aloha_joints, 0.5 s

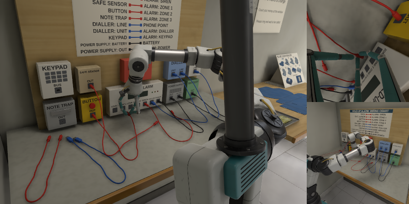R joints 130 43 -106 96 -90 81 -115, 670 -175 46, 33 -8 -94, 92 -21 34, 15, tips 0 -19 167, 10 5 201, -10 5 201. Torso joints 174. Base. Camera -79 362 495, 68 -63 -39, -66 -75 5
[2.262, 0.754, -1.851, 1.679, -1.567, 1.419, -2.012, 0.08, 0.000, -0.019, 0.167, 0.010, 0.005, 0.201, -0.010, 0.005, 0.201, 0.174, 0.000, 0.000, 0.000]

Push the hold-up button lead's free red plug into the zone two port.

[2.254, 0.768, -1.838, 1.659, -1.561, 1.402, -2.130, 0.00, 0.000, -0.019, 0.167, -0.003, 0.003, 0.197, 0.002, 0.003, 0.197, 0.174, 0.000, 0.000, 0.000]
